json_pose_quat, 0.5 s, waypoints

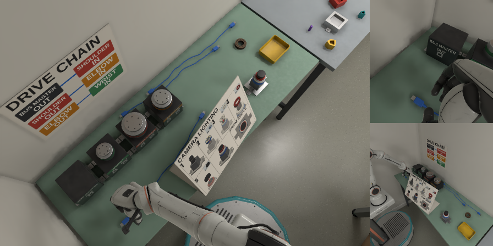R 540 151 57, -22 33 -92, 97 0 -23, 17, tips 25 40 155, 24 94 157, 9 62 105, -14 57 94, -30 55 85. Base. Camera 325 50 1245, 20 -27 -94, -82 -57 -1
{"arm": {"position": [0.540, 0.151, 0.057], "rotation": [0.199, -0.707, -0.677, -0.036], "gripper": 0.017, "thumb": [0.025, 0.040, 0.155], "index": [0.024, 0.094, 0.157], "middle": [0.009, 0.062, 0.105], "ring": [-0.014, 0.057, 0.094], "little": [-0.030, 0.055, 0.085]}, "base": [0.000, 0.000, 0.000]}

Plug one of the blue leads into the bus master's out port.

{"arm": {"position": [0.542, 0.154, 0.046], "rotation": [0.213, -0.645, -0.722, -0.128], "index": [0.024, 0.093, 0.157], "middle": [0.008, 0.062, 0.105]}}
